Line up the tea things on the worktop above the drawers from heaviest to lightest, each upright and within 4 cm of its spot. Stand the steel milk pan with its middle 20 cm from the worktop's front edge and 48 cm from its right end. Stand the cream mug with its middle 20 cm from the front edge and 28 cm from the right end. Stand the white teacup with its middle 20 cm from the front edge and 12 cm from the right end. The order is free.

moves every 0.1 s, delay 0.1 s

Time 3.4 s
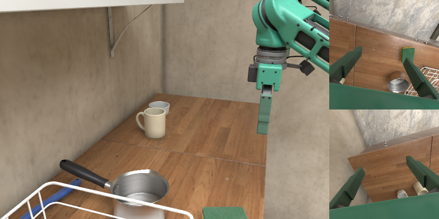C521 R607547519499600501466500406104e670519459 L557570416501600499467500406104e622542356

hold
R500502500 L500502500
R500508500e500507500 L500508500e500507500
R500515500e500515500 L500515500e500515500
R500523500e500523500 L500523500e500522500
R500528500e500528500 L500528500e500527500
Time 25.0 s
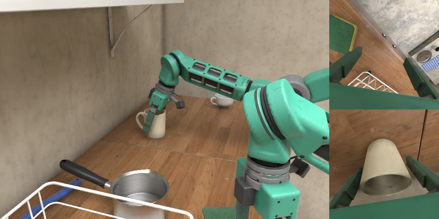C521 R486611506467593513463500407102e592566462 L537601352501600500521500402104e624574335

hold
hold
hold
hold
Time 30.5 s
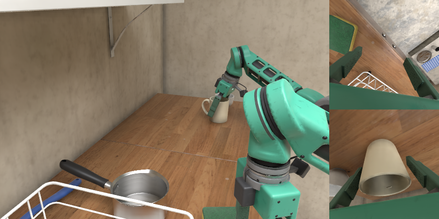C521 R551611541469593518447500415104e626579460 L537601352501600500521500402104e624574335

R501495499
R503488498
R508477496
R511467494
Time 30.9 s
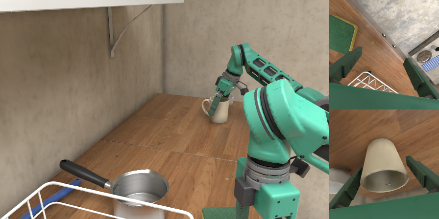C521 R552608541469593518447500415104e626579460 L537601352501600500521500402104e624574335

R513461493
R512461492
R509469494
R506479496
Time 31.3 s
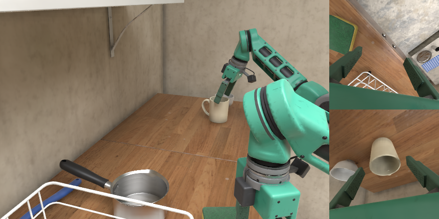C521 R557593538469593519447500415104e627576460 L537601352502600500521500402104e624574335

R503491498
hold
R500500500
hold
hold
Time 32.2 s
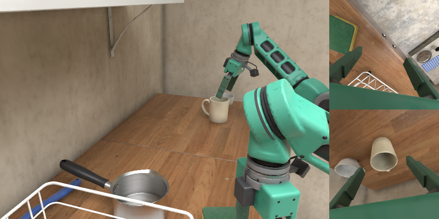C521 R557589536469593518447500415104e626575459 L537601352501600500521500402104e624574335

R485494473500497499500
R481495466500493499495
R476496458500489498500
R473497453500487498490
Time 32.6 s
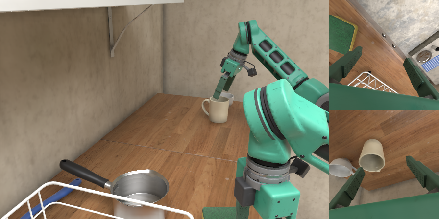C521 R551587525469594517452500412104e626575456 L537601352501600500521500402104e624574335

R470497449500486498500
R469497449500485498485
R469498449499485497500
R468498449499485498491
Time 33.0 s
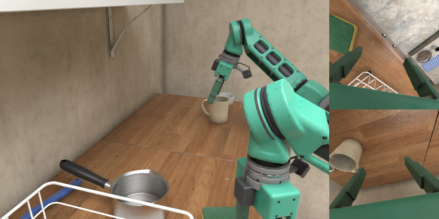C521 R539586506470595512470502405089e624574453 L537601352501600500521500402104e624574335

R469498449500486498500
R470499449500486498494
R470499449500485498500
R470499449499485498495
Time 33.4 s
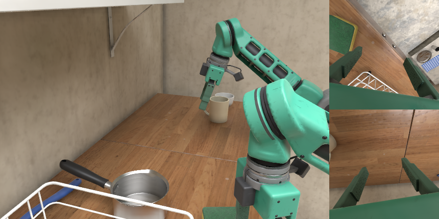C521 R527586486471596506489503401078e619572451 L537601352501600500521500402104e624574335

R469500449499485498500
R470500450500486498494
R470501450500485498500
R470500449500485498494e476489491
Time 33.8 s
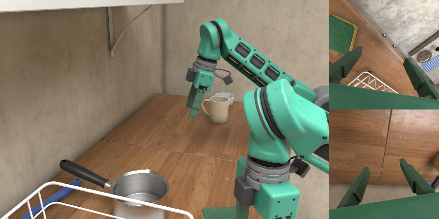C521 R517586469473596501506503400069e613571449 L537601352501600500521500402104e624574335

R469500449499485498500e475488490
R469500449499486498495e473487489
R469501450500486498500e472488488
R469500451500486498494e471486487
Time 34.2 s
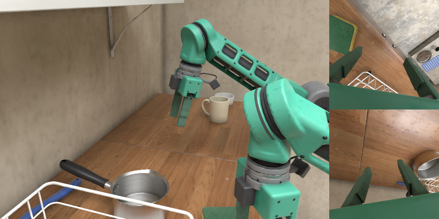C521 R504586447478597495528502404058e600565444 L537601352501600500521500402104e624574335

R469501451500485498500e469484486
R468501452500485499494e469483485
R466502452499486499500e468480484
R465503454499487499500
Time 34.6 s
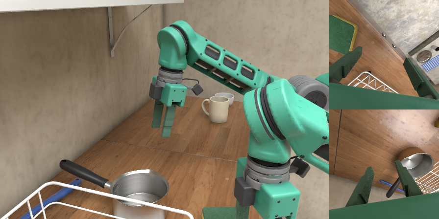C521 R493586430482598492544501410048e591560440 L537601352501600500521500402104e624574335

R466506463500492499500
R468511472
R475515482
R482517489499500501500
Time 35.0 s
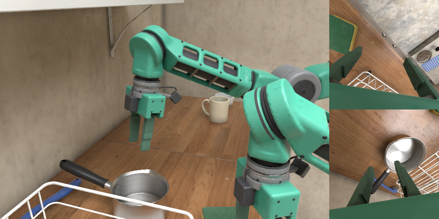C521 R480589415485598490555500416048e579551434 L537601352501600500521500402104e624574335

R490515495
R495512499
hold
hold
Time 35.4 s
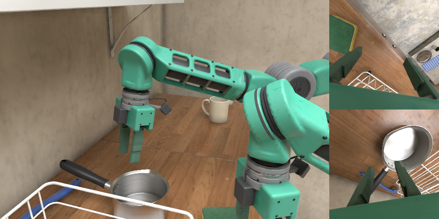C521 R475594412485598489555500417048e576550432 L537601352501600500521500402104e624574335

hold
R500502500
R500505500
R499510499
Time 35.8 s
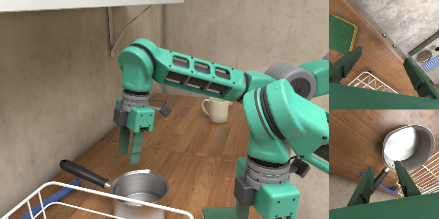C521 R475595412484598489555500416048e576550432 L537601352501600500521500402104e624574335

R498515499
R498521499
R498526498
R497528498
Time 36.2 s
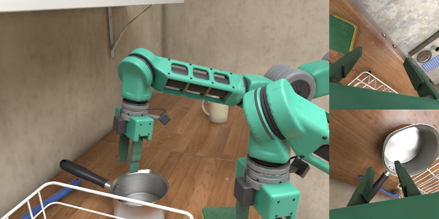C521 R475603412484598489555500416048e576552432 L537601352501600500521500402104e624574335

R497527497
R497523498
R497519498
R498513499
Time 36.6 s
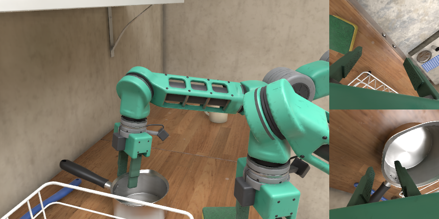C521 R473612411485598489555500416048e575553432 L537601352501600500521500402104e624574335

R498508499
hold
hold
hold
